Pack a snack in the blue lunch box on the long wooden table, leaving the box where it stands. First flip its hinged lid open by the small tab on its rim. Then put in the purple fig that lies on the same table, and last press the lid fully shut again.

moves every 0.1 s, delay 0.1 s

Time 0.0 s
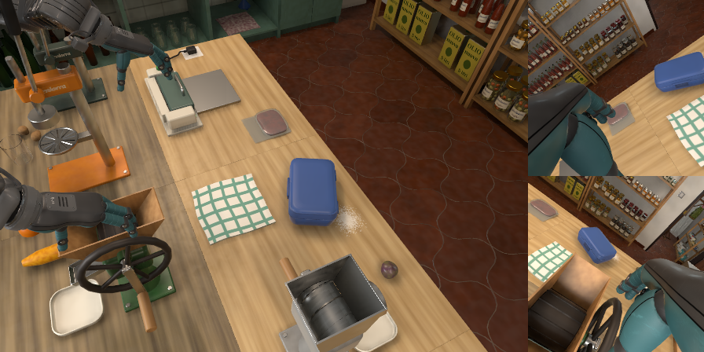C551 R422641336499600500591501542096t515488623i521606624m504606625r487607622e375522274 L426633438500600500409500458096t515512623i521394624m504394625r487393622e339615486

hold
B501500503
B504500512
B509500525
B514500537
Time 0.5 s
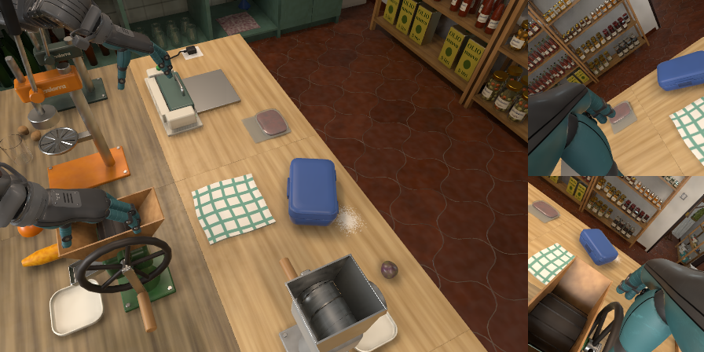C551 R425641339499600500590501544096t515488623i521606624m504606625r487607622e378522275 L426633441500600500410500456096t515512623i521394624m504394625r487393622e338615487

B518499548
B521498557
B523498565
B526496571
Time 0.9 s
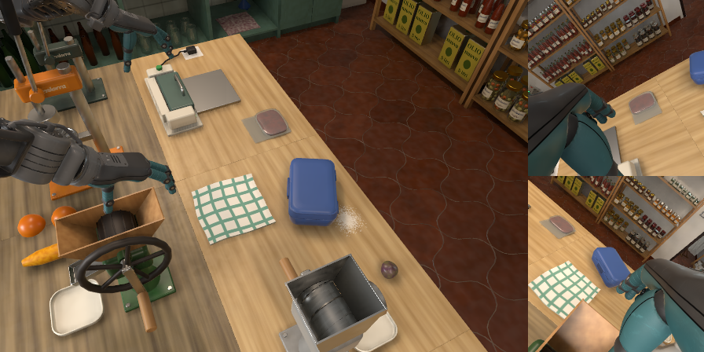C551 R438641361499600500582501558096t515488623i521606624m504606625r487607622e399522289 L424633462500600500418500442096t515512623i521394624m504394625r487393622e331615494

B527494575
B528493576
B527491576
B526490574
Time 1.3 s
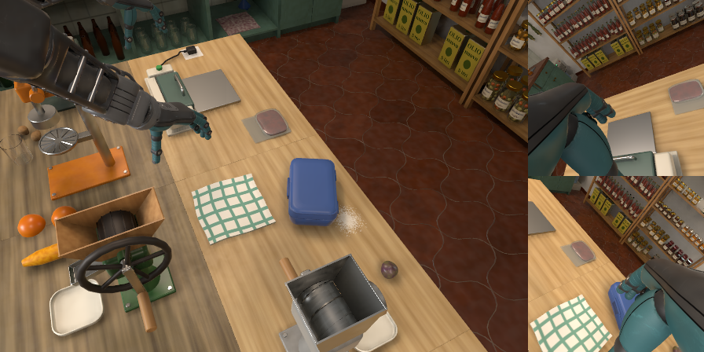C551 R452641396499600500566501575096t515488623i521606624m504606625r487607622e430522317 L415633491500600500433500425096t515512623i521394624m504394625r487393622e318615500

B523489569
B520489563
B517490555
B513491546
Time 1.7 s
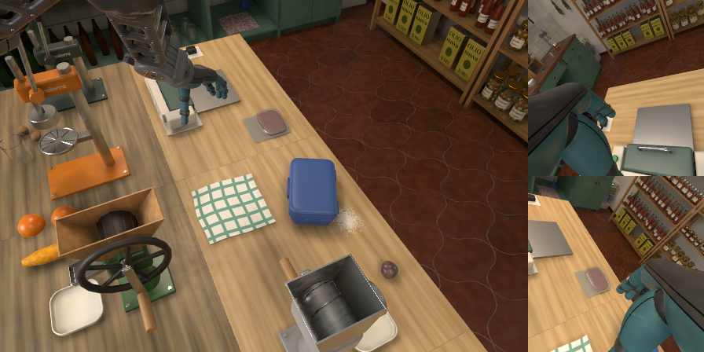C551 R460641426499600499550501587096t515488623i521606624m504606625r487607622e454522346 L404633512501600500450500413096t515512623i521394624m504394625r487393622e306615501

B510493535
B507495522
B503497510
hold
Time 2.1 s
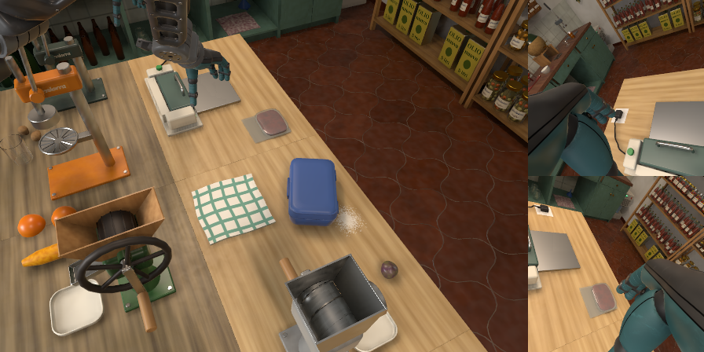C551 R461641440499600499542501591096t515488623i521606624m504606625r487607622e465522362 L398633520501600500458500409096t515512623i521394624m504394625r487393622e300615500

hold
hold
hold
R507506497502503497500t500501500i500499500m500499500r500499500
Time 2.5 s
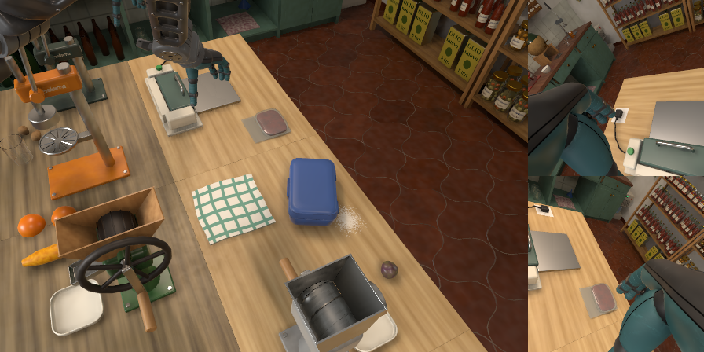C551 R461641440499600499542501591096t515488623i521606624m504606625r487607622e465522362 L398633520500600500458500409096t515512623i521394624m504394625r487393622e300615500

R514513494504507494500m500499500r500498500
R518520491506510492500t500509502i500495501m500496500
R522523490508512491500t500502501i500498501m500497500r500498500
R523524489508513490500r500498500
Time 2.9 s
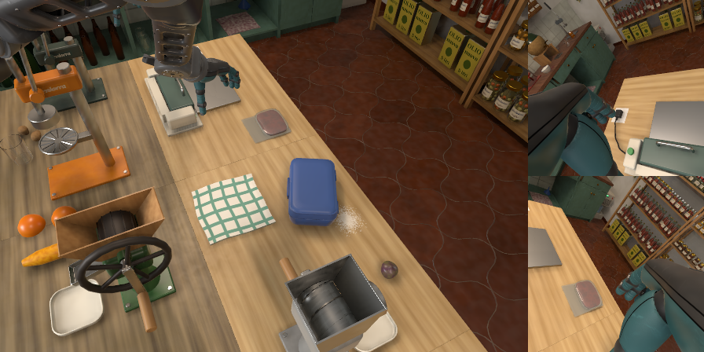C551 R468648437509599506551490585095t515493624i521602625m504604625r488605622e468532357 L398633520500600500458500409096t515512623i521394624m504394625r487393622e300615500

R524524489508513490500t500499500i500499500m500498500r500497500
R523525489508513490500
R523525489508513489500t500503500i500498500m500497500r500497500
R523525489508513489500t500507501i500497501m500498500
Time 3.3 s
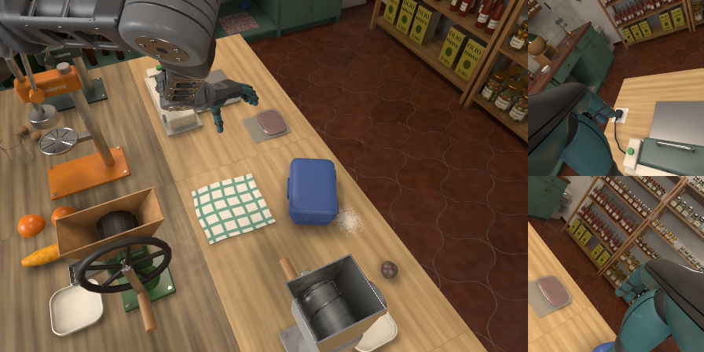C551 R479658433525596515564472571093t515492624i521601625m504601625r488602622e473548353 L398633520500600500458500409096t515512623i521394624m504394625r487393622e300615500

R524525489508513490500t500502500i500498500m500497500r500498500
R524525490508513490500t500507501i500495501m500497500
R524525490508513489500t500500499i500498499r500497500
R524525490508513489500t500507500i500498500m500498500r500498500
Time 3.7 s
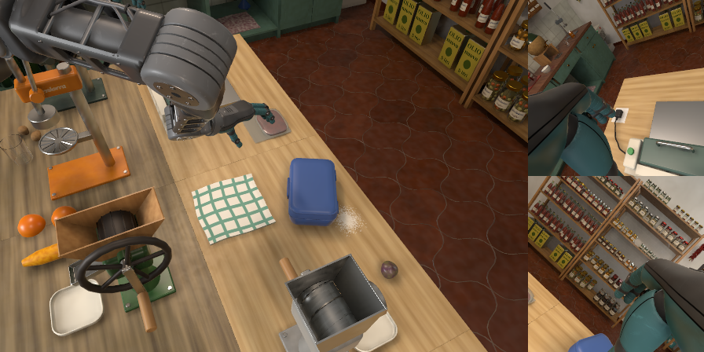C551 R490669429543588520570453553083t515499625i521596626m504598625r488599622e475565354 L398633520500600500458500409096t515512623i521394624m504394625r487393622e300615500

R524525490508513490500t500499499i500499499m500498500r500497500
R524524490508513490500t500506500i500497500m500496500
R523524490508512490500t500499500i500501500m500499500r500497500
R522524491507512490500t500498500i500499500m500499500
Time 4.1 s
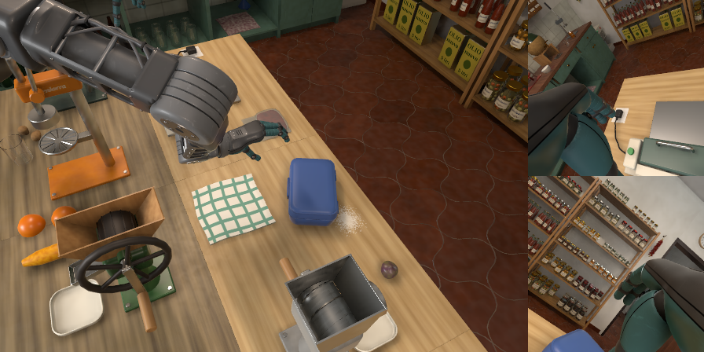C551 R501679424560577520570437533076t515503625i521594625m504594625r488596622e473583356 L398633520500600500458500409096t515512623i521394624m504394625r487393622e300615500

R520522492506511491500t500497500m500499500
R515516494505509493500
R510510496503506495500
R505505498
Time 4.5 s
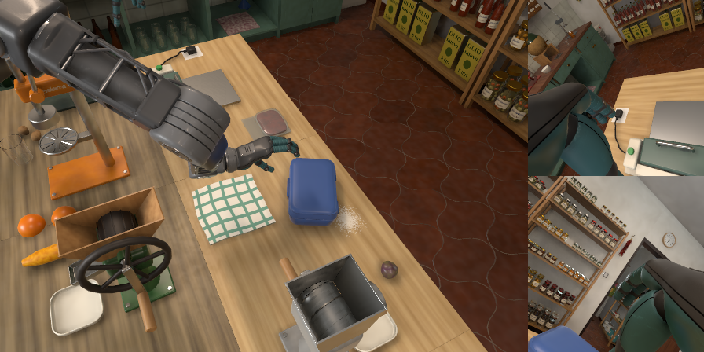C551 R510687421572568517566426516078t515500625i521593625m504594625r488594622e469598359 L398633520500600500458500409096t515512623i521394624m504394625r487393622e300615500

hold
hold
hold
R501510500
R503520500
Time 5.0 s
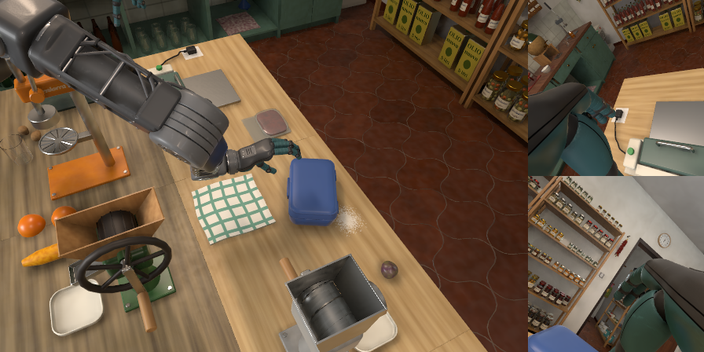C551 R510688421573567517565426515078t515500625i521593625m504593625r488594622e468600360 L398633520500600500458500409096t515512623i521394624m504394625r487393622e300615500

R503528500
R504532500
R504533500
R503529499
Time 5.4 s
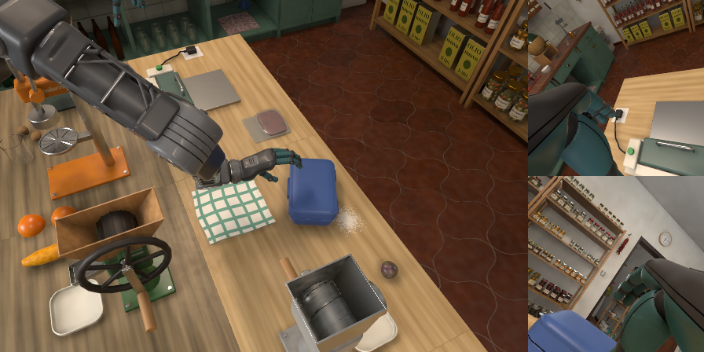C551 R512699421573567517565426516078t515500625i521593625m504593625r488594622e464609363 L398633520500600500458500409096t515512623i521394624m504394625r487393622e300615500

R503522499
R502515500
R501507500
hold
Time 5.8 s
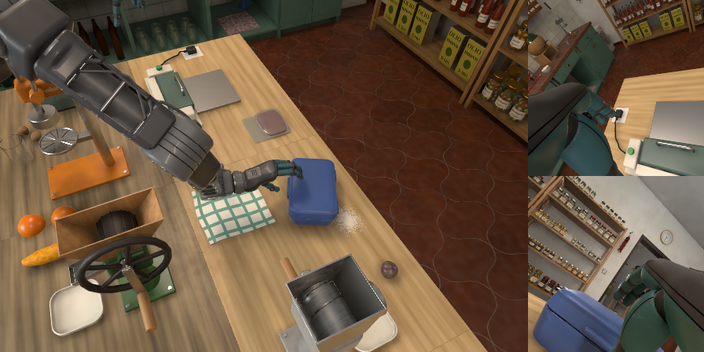C551 R513709421573567517565426515078t515500625i521593625m504593625r488594622e459617366 L398633520500600500458500409096t515512623i521394624m504394625r487393622e300615500

hold
hold
R506501499
R513501499
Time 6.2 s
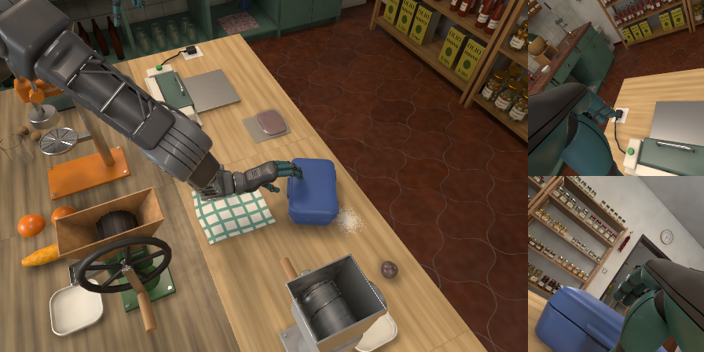C551 R513710421573567517565426515078t515500625i521593625m504593625r488594622e459617367 L398633520500600500458500409096t515512623i521394624m504394625r487393622e300615500

R516500499
R514498499
R508494499
R503488500
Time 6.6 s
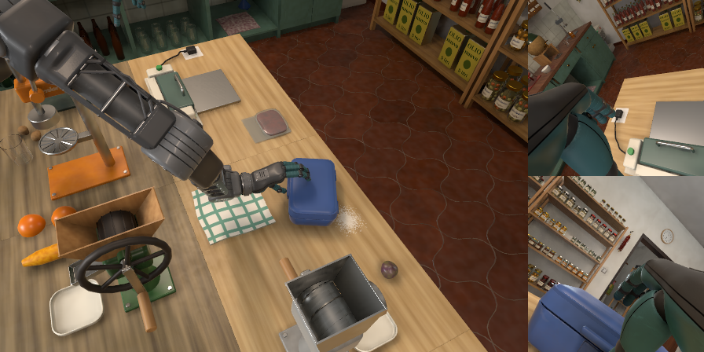C551 R519710420572567517565426516078t515500625i521593625m504593625r488594622e459617367 L398633520500600500458500409096t515512623i521394624m504394625r487393622e300615500

R502483500
R503479500t500501500
R506476499500500502500
R509474499500500503500
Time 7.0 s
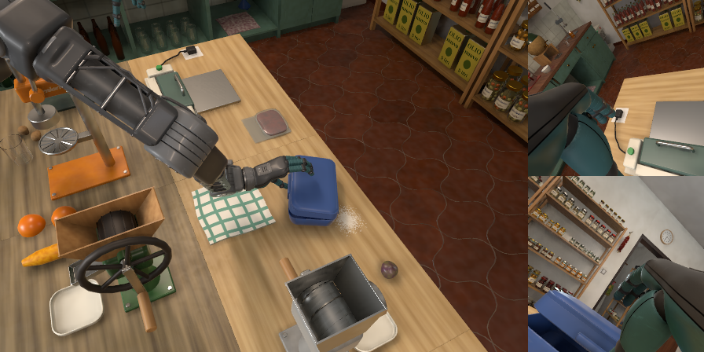C551 R520703420572567517565426515079t515499625i521593625m504593625r488594622e463611364 L398633520500600500458500409096t515512623i521394624m504394625r487393622e300615500

R515471500499500504500
R519471500499500505500
R524472499499500507500
R528473499498500508500t500501499
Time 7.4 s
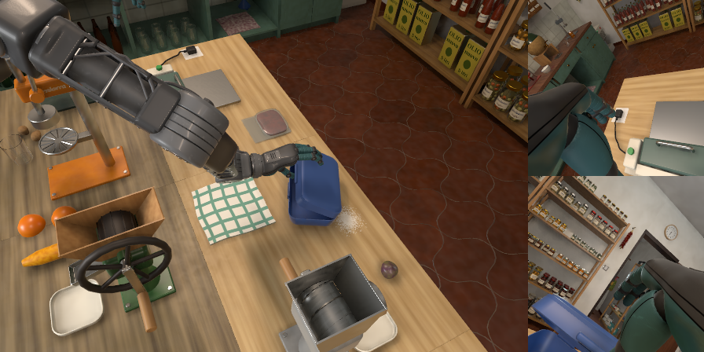C551 R526691420568571516570430516078t515500625i521593625m504593625r488594622e469599360 L398633520500600500458500409096t515512623i521394624m504394625r487393622e300615500

R533475499498500508500
R537479499498500508500
R538484498498500508500t500500501
R537487498499500508500
